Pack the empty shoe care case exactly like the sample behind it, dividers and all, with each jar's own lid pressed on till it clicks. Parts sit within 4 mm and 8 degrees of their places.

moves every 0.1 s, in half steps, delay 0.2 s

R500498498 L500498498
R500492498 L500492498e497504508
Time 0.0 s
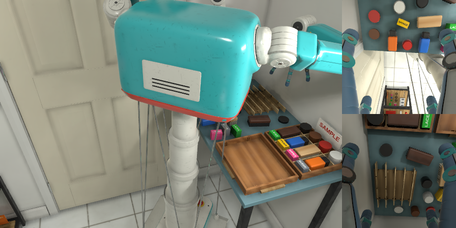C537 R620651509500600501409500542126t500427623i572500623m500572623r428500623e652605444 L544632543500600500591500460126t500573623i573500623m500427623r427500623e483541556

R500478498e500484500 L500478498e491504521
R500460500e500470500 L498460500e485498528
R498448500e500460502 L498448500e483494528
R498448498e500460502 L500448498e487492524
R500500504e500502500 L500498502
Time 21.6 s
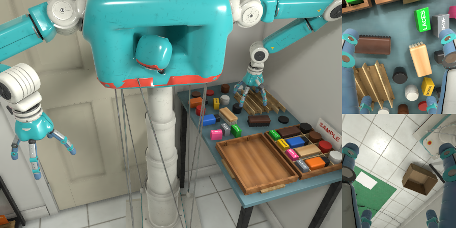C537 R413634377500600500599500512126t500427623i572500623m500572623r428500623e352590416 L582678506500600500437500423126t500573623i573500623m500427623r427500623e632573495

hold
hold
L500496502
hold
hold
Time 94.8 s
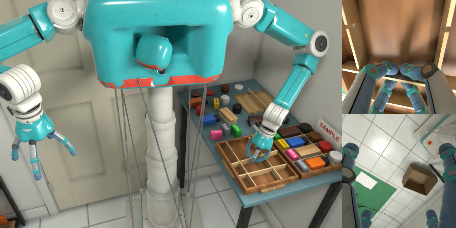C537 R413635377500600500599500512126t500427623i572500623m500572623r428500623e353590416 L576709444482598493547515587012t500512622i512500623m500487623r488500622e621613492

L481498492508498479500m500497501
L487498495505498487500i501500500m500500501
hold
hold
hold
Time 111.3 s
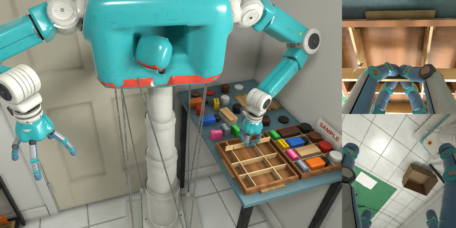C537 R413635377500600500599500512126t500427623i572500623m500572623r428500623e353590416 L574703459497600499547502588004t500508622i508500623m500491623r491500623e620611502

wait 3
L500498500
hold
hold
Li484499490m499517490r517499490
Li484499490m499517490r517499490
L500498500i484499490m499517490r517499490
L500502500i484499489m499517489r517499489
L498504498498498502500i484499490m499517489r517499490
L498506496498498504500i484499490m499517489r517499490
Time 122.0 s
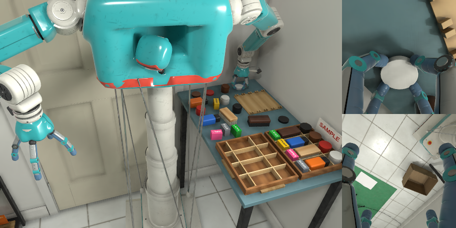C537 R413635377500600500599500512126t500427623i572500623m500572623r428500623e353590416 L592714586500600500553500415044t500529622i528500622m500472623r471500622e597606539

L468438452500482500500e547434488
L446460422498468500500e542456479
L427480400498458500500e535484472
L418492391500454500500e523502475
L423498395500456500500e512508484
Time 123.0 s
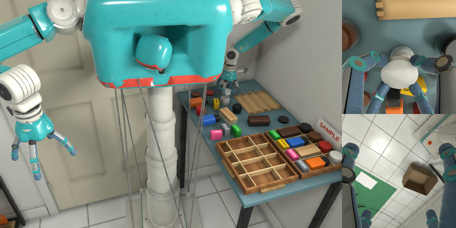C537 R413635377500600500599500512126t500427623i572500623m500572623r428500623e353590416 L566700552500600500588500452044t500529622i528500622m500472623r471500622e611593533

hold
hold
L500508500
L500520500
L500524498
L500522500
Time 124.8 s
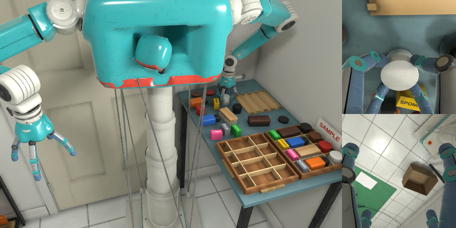C537 R413635377500600500599500512126t500427623i572500623m500572623r428500623e353590416 L565708551500600500588500453043t500529622i528500622m500473622r471500622e608598534

L502520500500500500500
L502510500
L502498500
L502490500
L502476498
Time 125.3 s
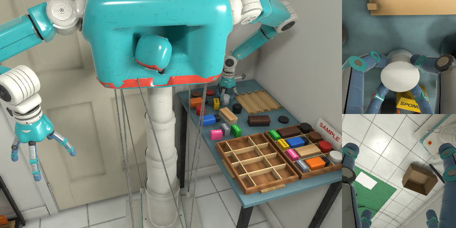C537 R413635377500600500599500512126t500427623i572500623m500572623r428500623e353590416 L565709551500600501588500453043t500529622i528500622m500473622r471500622e608598534

L501448494
L504428483
L515436456
L525454422
L533476393
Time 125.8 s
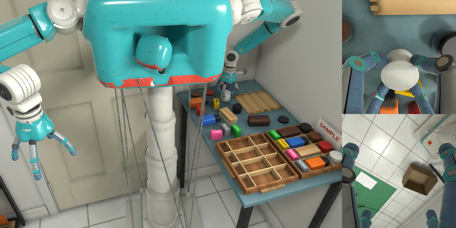C537 R413635377500600500599500512126t500427623i572500623m500572623r428500623e353590416 L566698548500600501588500453044t500529622i528500622m500473622r471500622e614589531

L539492376
L540498368
L540498368
L540498368
L540498368
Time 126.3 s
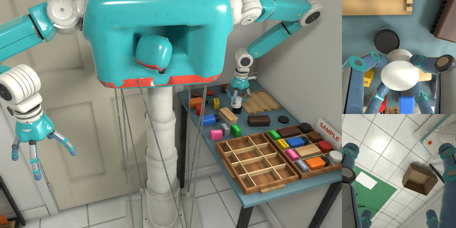C537 R413635377500600500599500512126t500427623i572500623m500572623r428500623e353590416 L575694521500600501588500453044t500529622i528500622m500473622r471500622e623586517

L540498368
L541498370
L541500370
L543500370498500498500
L541498370
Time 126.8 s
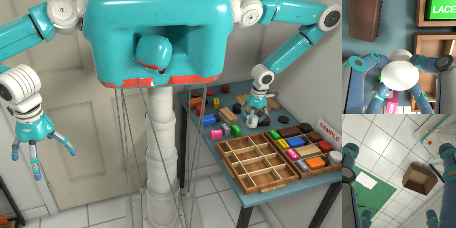C537 R413635377500600500599500512126t500427623i572500623m500572623r428500623e353590416 L586694482500600501588501453044t500529622i528500622m500473622r471500622e631585494

L541498370500500500500
L541498370
L541498372
L536502385
L529504404
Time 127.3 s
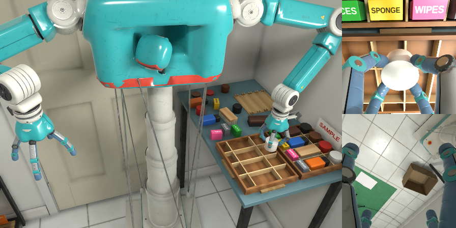C537 R413635377500600500599500512126t500427623i572500623m500572623r428500623e353590416 L597694446500600500588500453044t500529622i528500622m500473622r471500622e633586478

L519504439
L511504471
L505502489
hold
hold
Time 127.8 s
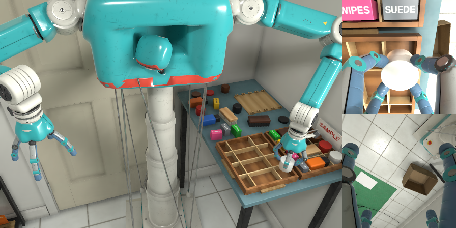C537 R413635377500600500599500512126t500427623i572500623m500572623r428500623e353590416 L603696427499600500588501453044t500529622i528500622m500473622r471500622e631590470

hold
hold
L498510504
L499524506
L499532506
L500534504
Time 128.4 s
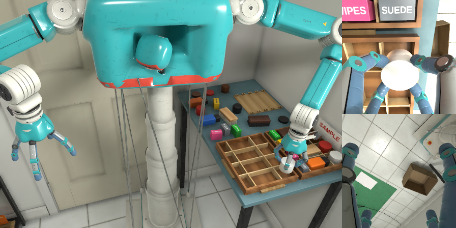C537 R413635377500600500599500512126t500427623i572500623m500572623r428500623e353590416 L603697427500600500588500453044t500529622i528500622m500473622r471500622e631591470

L500528502
L500518500
L500510500
L500504502
hold
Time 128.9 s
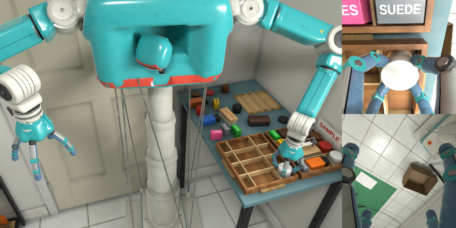C537 R413635377500600500599500512126t500427623i572500623m500572623r428500623e353590416 L603706428500600500588500453044t500529622i528500622m500473622r471500622e629598469

hold
Lt500488496i483499493m500517493r518499494
Lt500496499i494500498m500506498r506500498
Lt500501500i501500500m500499500r499500500
L500498502t500502500i502500500m500498500r498500500
L500496502t500503500i503500500m500497500r497500500
L500492502t500504500i504500500m500496500r496500500
L500480500t500507501i507500501m500492501r493500501
L498470500t500505501i507500501
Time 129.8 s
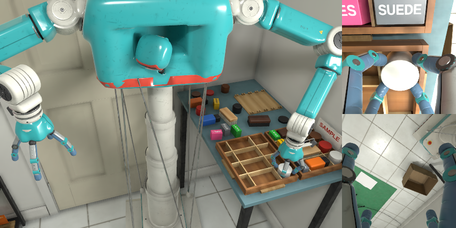C537 R413635377500600500599500512126t500427623i572500623m500572623r428500623e353590416 L603706428500600500588500453051t500533623i531500622m500469622r467500622e629598469

L497472508t500503500m500494501
L492480519t500501500
L482488549
L471490578
L460492604
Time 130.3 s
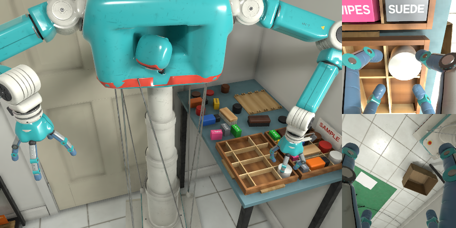C537 R413635377500600500599500512126t500427623i572500623m500572623r428500623e353590416 L601700433500600500588500453063t500538623i538500623m500462623r462500623e631593472

L454494618
L451496627
L453496627
L453496627
L451496627
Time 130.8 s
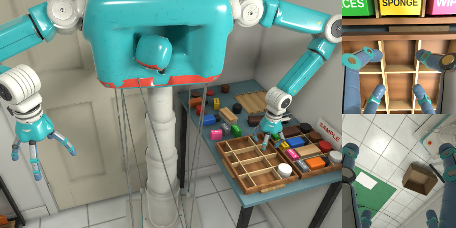C537 R413635377500600500599500512126t500427623i572500623m500572623r428500623e353590416 L590700461500600500588500453063t500538623i538500623m500462623r462500623e631592484

L451496625
L451496625
L453496625
L451496627
L453496627
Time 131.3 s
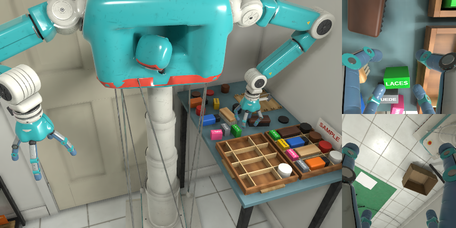C537 R413635377500600500599500512126t500427623i572500623m500572623r428500623e353590416 L577700498500600500588500453063t500538623i538500623m500462623r462500623e626594507

L453496627e464508567
L453496625e460506565
L452496623500500502500
L451496625502500502500
L451496627
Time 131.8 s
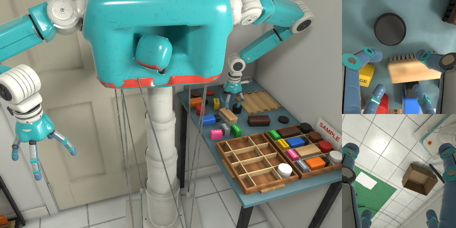C537 R413635377500600500599500512126t500427623i572500623m500572623r428500623e353590416 L565700529500600500588500453063t500538623i538500623m500462623r462500623e618595523

L451496627
L453496625e445516545
L457496610e452524532
L466498589
L479500559
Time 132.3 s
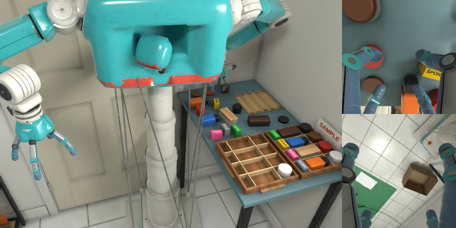C537 R413635377500600500599500512126t500427623i572500623m500572623r428500623e353590416 L553700563500600500588501453063t500538623i538500623m500462623r462500623e603596539

L489502529
L497500510
hold
hold
L500498500
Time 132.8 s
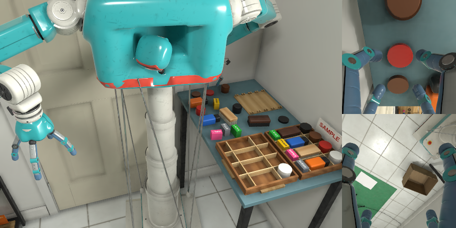C537 R413635377500600500599500512126t500427623i572500623m500572623r428500623e353590416 L549701574500600500588500453063t500538623i538500623m500462623r462500623e595599544

hold
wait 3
L500518498t500501500i502500500m500499500r499500500
L500538498
L498550500
L500550502m500499500r499500500
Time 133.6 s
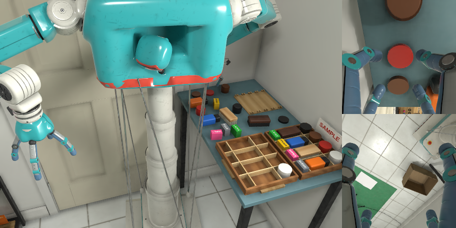C537 R413635377500600500599500512126t500427623i572500623m500572623r428500623e353590416 L549704573500600500588500453064t500539623i539500623m500462623r462500623e594602544

L500540500
L500526500
L500516500
L498508500
hold
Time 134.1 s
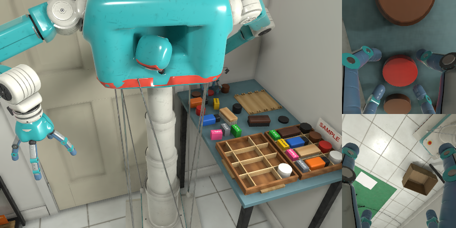C537 R413635377500600500599500512126t500427623i572500623m500572623r428500623e353590416 L549715573500600500588500453065t500539623i540500623m500461623r461500623e589609543

L500500500
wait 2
Lt500492500i492500500m500508500r508500500
Lt500488500i488500500m500512500r512500500
Lt500488500m500512500
Lt500489500i489500500m500511500r511500500
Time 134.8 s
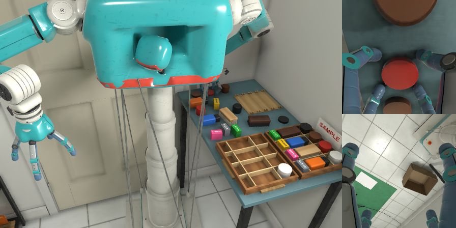C537 R413635377500600500599500512126t500427623i572500623m500572623r428500623e353590416 L549715573500600500588500453064t500539623i539500623m500462623r461500623e589609543

Lt500494498i492500498m500509497r508500498
Lt500488495i484500494m500518493r516500494
Lt500483492i476500489m500525488r524500489
L500496500
L500486500i478500490
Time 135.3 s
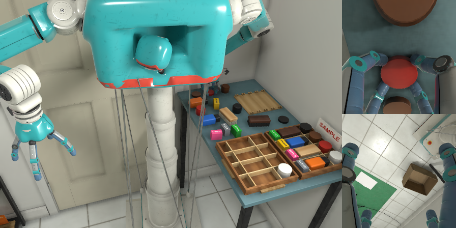C537 R413635377500600500599500512126t500427623i572500623m500572623r428500623e353590416 L549715573500600500588500453045t500529623i529500623m500471623r471500623e589609543

L500464498m500523490
L499440494
L491432477
L482440452
L472460423e527488487
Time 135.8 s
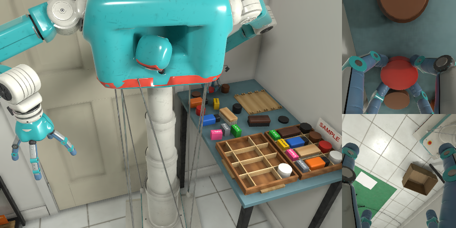C537 R413635377500600500599500512126t500427623i572500623m500572623r428500623e353590416 L548707572500600501588500453044t500529623i528500622m500472623r471500622e594602544

L465480397e518512480
L460494384
L455498381
L458498388
L466498403
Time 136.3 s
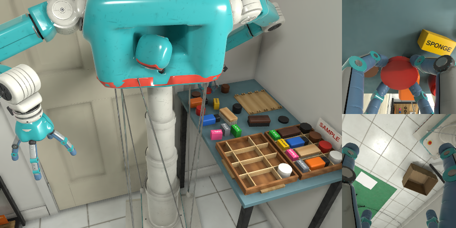C537 R413635377500600500599500512126t500427623i572500623m500572623r428500623e353590416 L539700548500600501588501453044t500529623i528500622m500472623r471500622e598604539

L475498428498500500500
L485498460
L494498483
hold
L500498500
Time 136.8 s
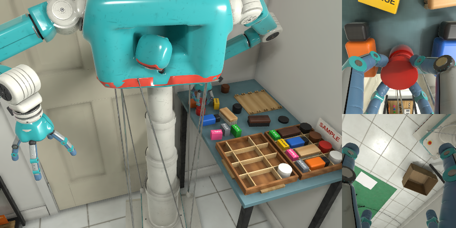C537 R413635377500600500599500512126t500427623i572500623m500572623r428500623e353590416 L532700529499600501588501452044t500529623i528500622m500472623r471500622e596611537

hold
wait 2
L500510500
L500522502
L500526500
L498522500
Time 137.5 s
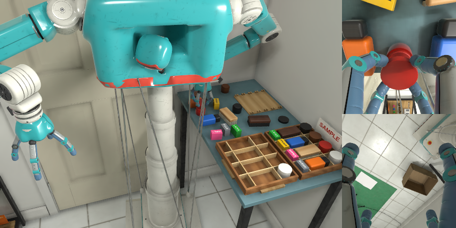C537 R413635377500600500599500512126t500427623i572500623m500572623r428500623e353590416 L532702528499600500588501452044t500529623i528500622m500472623r471500622e595613536

L500516500
L500510502
L500510502
L500510500
L500510498
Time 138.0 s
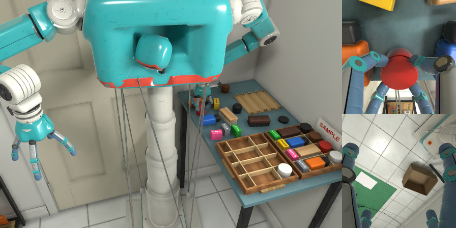C537 R413635377500600500599500512126t500427623i572500623m500572623r428500623e353590416 L532707529499600500588501453044t500529622i528500622m500472623r471500622e593615535

L500512500
L500512500
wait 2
L500512500
L500516500
L500518500
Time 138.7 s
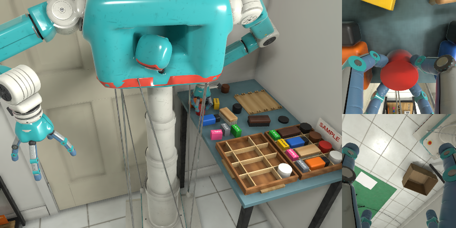C537 R413635377500600500599500512126t500427623i572500623m500572623r428500623e353590416 L532708529499600500588501453043t500529622i528500622m500472622r472500622e593616535

hold
L502508500
L502498500
L502490500
L502476500
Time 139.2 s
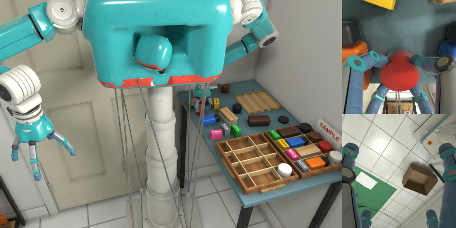C537 R413635377500600500599500512126t500427623i572500623m500572623r428500623e353590416 L532708529499600501588501453043t500529622i528500621m500473622r472500622e593615535

L502448498
L505426491e525470505
L521428473
L540442451
L561466424
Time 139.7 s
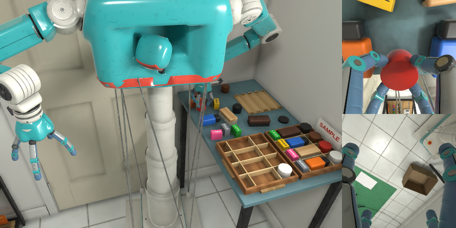C537 R413635377500600500599500512126t500427623i572500623m500572623r428500623e353590416 L533697527499600501588501452043t500529622i528500622m500472622r472500622e599610536

L575488404
L582496395
L582498393
L584498393
L584498393
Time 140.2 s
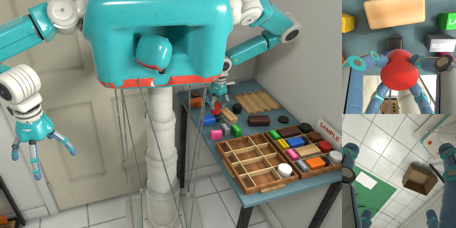C537 R413635377500600500599500512126t500427623i572500623m500572623r428500623e353590416 L549691507499600501588501452043t500529622i528500622m500472622r472500622e612606524

L584498393
L584498393
L584498393
L584498395
L584500395500500498500
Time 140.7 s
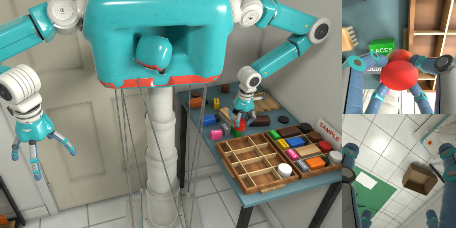C537 R413635377500600500599500512126t500427623i572500623m500572623r428500623e353590416 L573692475499600501588501453043t500529622i528500622m500472622r472500622e629595497

L582500397
L573502408
L563504422
L540504451
L521504475
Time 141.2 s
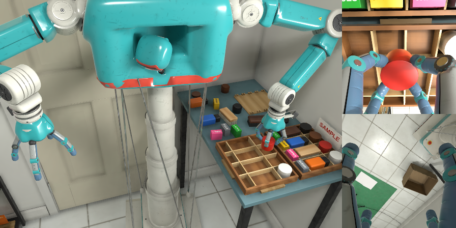C537 R413635377500600500599500512126t500427623i572500623m500572623r428500623e353590416 L594692448500600500588500453043t500529622i528500622m500472622r472500622e632588483

L507502493
hold
hold
hold
hold
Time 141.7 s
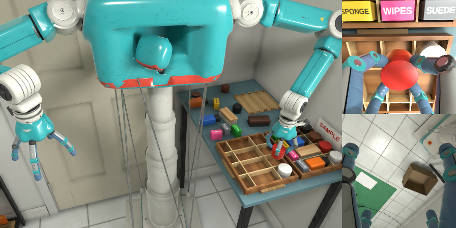C537 R413635377500600500599500512126t500427623i572500623m500572623r428500623e353590416 L598694442500600500588500453043t500529622i528500622m500472622r472500622e632589482

L498512502
L498530504
L500540504
L500540502
L500532502
L500522502
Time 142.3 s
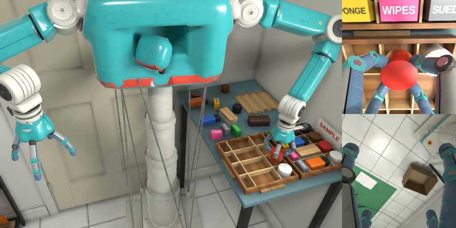C537 R413635377500600500599500512126t500427623i572500623m500572623r428500623e353590416 L598701442500600500588500453043t500529622i528500622m500472622r472500622e630596481

L500514502
L500506500
L498500500
hold
hold
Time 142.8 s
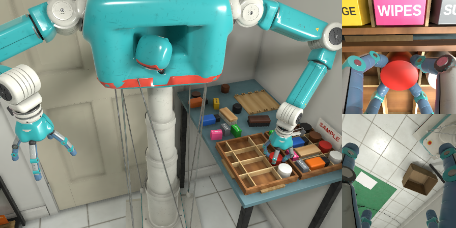C537 R413635377500600500599500512126t500427623i572500623m500572623r428500623e353590416 L598706443500600500588500453043t500529622i528500622m500472622r472500622e629599481

Lt500488496i483499494m500518493r517499494
Lt500496499i494500498m500506498r506500498
L500496502t500501500i501500500m500499500r499500500
Lt500502500i502500500m500498500r498500500
L500496500t500503500i503500500m500497500r497500500
L500492500t500504500i504500500m500496500r496500500
L500480500t500507500i507500500m500492500r493500500
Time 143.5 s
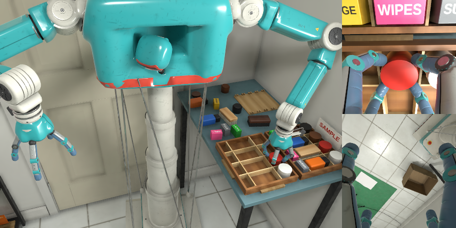C537 R413635377500600500599500512126t500427623i572500623m500572623r428500623e353590416 L598706443500600500588500453049t500532623i531500622m500470622r469500622e629599481

L500468502i506500501m500493501r494500501
L497472506r495500501
L490482519500502500500
L476488547i501500500
L459492576500504500500i501500500m500499500
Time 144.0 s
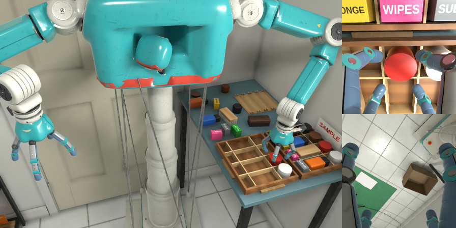C537 R413635377500600500599500512126t500427623i572500623m500572623r428500623e353590416 L597701444500600500588500452063t500538623i538500623m500462623r462500623e631595482

L444494600500506500500
L437494614500508500500t500500501
L434496621500508502500
L434496621500506502500
L432496621500506500500
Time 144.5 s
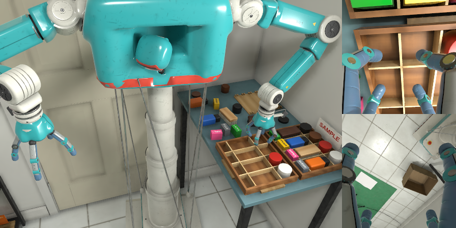C537 R413635377500600500599500512126t500427623i572500623m500572623r428500623e353590416 L583700471500600500585501447064t500539623i538500623m500461623r462500623e629595496

L432496619500508500500
L434496619500508500500
L436496619500506500500
L434496621500506500500
L434496621500508500500
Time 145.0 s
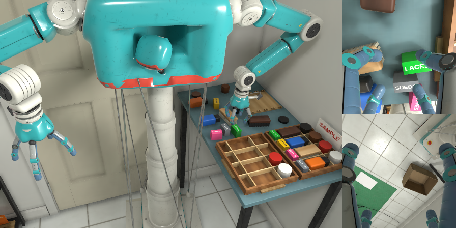C537 R413635377500600500599500512126t500427623i572500623m500572623r428500623e353590416 L566700503500600501582501442064t500539624i538500623m500461623r462500623e620600516

L434496621500508500500
L434496619500508500500
L434496619500508500500
L434494621500508500500
L432494621500506500500e435508548
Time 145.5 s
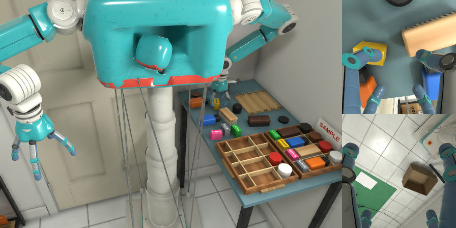C537 R413635377500600500599500512126t500427623i572500623m500572623r428500623e353590416 L548700536500600501577501437064t500539624i538500623m500461623r462500623e605601536

L434496617500506500500e438516536
L442498606500506500500e443524525
L452498588502506500500e450526516
L469502556e465520508
L485502528
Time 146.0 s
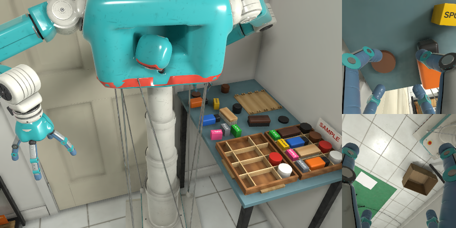C537 R413635377500600500599500512126t500427623i572500623m500572623r428500623e353590416 L532700565500600501573500432064t500539624i538500623m500461623r462500623e588605545

L495500511
hold
hold
hold
L502518500t500501500i501500500m500499500r499500500
L500540500498502502500
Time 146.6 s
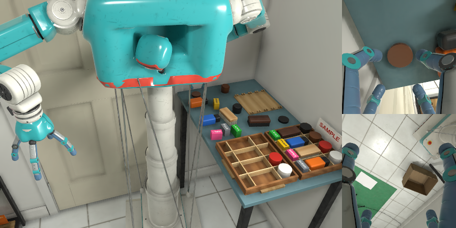C537 R413635377500600500599500512126t500427623i572500623m500572623r428500623e353590416 L530701569500600501573501432064t500539624i538500623m500461623r462500623e586606546

L500552500
L498550500500500500500i501500500r499500500
L498540500
L500526500
L502514500
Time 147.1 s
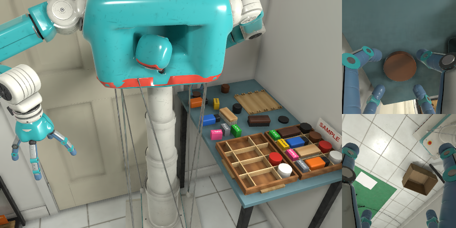C537 R413635377500600500599500512126t500427623i572500623m500572623r428500623e353590416 L530713569500600500573500431065t500539623i539500623m500461623r461500623e580613544

L500508500
hold
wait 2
Lt500491500i492500500m500508500r508500500
Lt500488500i488500500m500512500r512500500
Lt500487500m500512500
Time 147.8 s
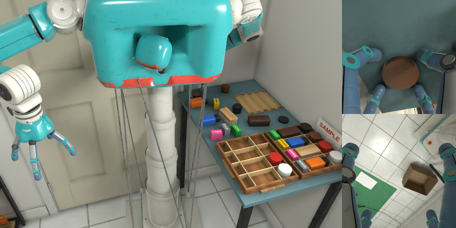C537 R413635377500600500599500512126t500427623i572500623m500572623r428500623e353590416 L530715569500600500573500431066t500540623i539500623m500461623r461500623e579614544

Lt500490500i492500500r508500500
Lt500493497i491500497m500510497r509500497
Lt500487495i482500493m500518493r518500493
Lt500483492i476500489m500525488r525500489
L500494500r524500490
